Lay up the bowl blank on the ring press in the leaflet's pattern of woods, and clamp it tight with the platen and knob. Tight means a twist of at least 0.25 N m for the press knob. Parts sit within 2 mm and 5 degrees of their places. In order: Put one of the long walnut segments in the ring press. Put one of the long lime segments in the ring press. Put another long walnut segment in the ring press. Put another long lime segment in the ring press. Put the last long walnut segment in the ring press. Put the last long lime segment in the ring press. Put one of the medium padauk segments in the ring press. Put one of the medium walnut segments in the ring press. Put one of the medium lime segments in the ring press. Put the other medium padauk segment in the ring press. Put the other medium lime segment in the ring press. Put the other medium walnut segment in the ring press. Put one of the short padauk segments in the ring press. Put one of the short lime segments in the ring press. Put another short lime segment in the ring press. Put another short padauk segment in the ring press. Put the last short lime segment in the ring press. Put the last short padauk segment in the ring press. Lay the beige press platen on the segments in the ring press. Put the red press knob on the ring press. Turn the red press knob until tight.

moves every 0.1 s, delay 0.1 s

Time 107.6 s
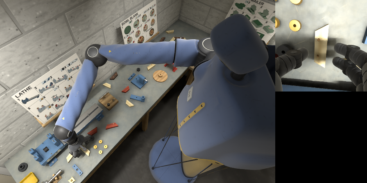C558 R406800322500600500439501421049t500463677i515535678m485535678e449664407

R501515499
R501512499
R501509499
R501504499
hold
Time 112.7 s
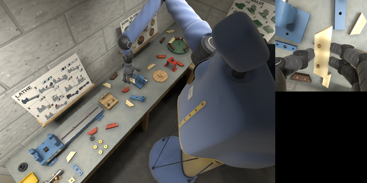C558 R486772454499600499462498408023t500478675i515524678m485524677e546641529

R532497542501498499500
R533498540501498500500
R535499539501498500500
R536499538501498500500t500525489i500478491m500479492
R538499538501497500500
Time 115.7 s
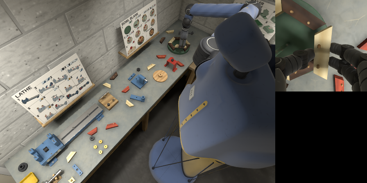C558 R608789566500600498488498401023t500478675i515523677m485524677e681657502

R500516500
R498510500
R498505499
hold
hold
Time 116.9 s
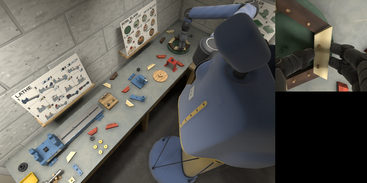C558 R607795567500600499488499401023t500478675i515523677m485524677e679659503

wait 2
R499499498
R499500498500500501500
R499502498
R499504499
R498504500
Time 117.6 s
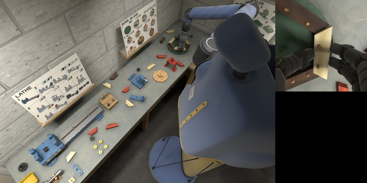C558 R607796567499600499488499401023t500478675i515523677m485524677e680660502

R499504500
R499503499
R499503499
R499502499
R499502499e496507502
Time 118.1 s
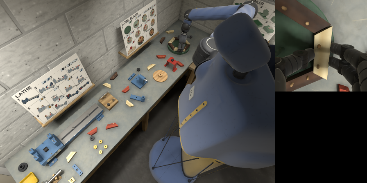C558 R607799567499600499488499401023t500478675i515523677m485524677e679661503

R499502499
R499503498
R499503498
R499502499
Rm500478491
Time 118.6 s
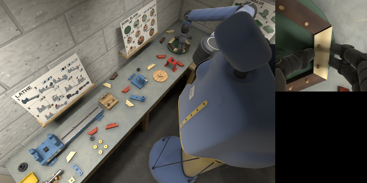C558 R607801567499600499488499401023t500478675i515523677m485524677e678662503

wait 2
Rt500513495i500488496m500488496
Rt500499500i500499500m500499500
Rt500498500i500501500m500501500
Rt500498500i500503500m500503500
Rt500497500i500504500m500504500
Rt500494501i500505500m500505500
Rt500492502i500506501m500506501
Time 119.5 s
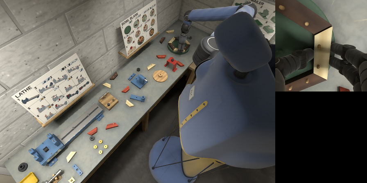C558 R607801567499600499488499401028t500475675i515526677m485527677e678662503

Rt500490502i500506501m500506501
Rt500490502i500506501m500505501
Rt500490502i500505501m500504501
Rt500491503i500501501m500500501
Rt500491503i500498500m500498500
hold
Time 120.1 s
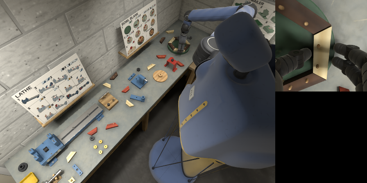C558 R607801567499600499488499401041t500469676i515533678m485532679e678662503

R500499499
R500494499i500499500
R499486499
R498477498t500502500e501494500
R493472493500499500500t500505499e501494500
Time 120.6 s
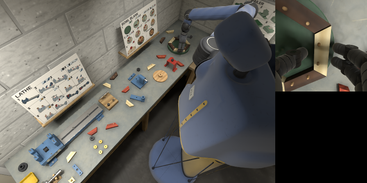C558 R607795567499600499488499401046t500462678i515531678m485531678e680659502

R484471486t500506499e499492502
R475473479499498500500e495493505
R466476474499498500500e491497508
R460478471500498499500e487498511
R458480469500497499500e484501513
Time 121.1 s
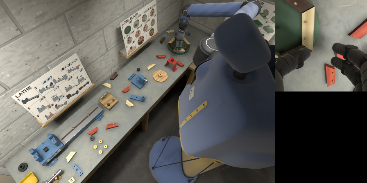C558 R593782555499600500491499400041t500468677i515531678m485531678e679656503

R456482469499497500500t500499500
R457484470499498500500
R456486468499498500500i500501500m500501500e476503518
R457489467499498500500e475505518
R457491467499498500500e473503519
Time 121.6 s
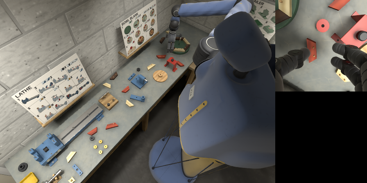C558 R569774538499600499495499400042t500467677i515531678m485532678e669656511

R460494465500498500500e470502519
R459496464500497500500i500501500e468502520
R460498463e466502520
R460498463499498500500e462502520
R460497463499498500500e459499520
